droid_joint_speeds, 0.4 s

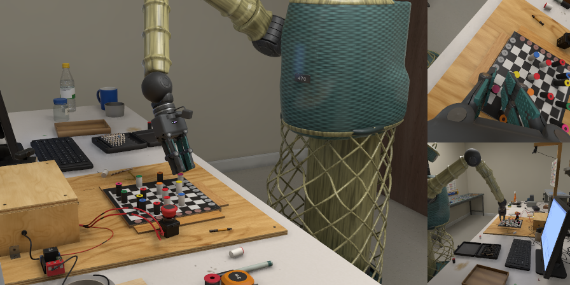R joints 126 16 24 104 2 -21 97, 749 -28 72, 7 49 -87, 99 -14 0, 22. Torso joints 630. Camera 1755 967 562, -72 -63 -29, -66 75 1

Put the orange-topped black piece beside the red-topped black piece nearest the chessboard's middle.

[0.08, 0.08, -0.10, -0.01, 0.06, -0.03, 0.03, 0.78, 0.000]
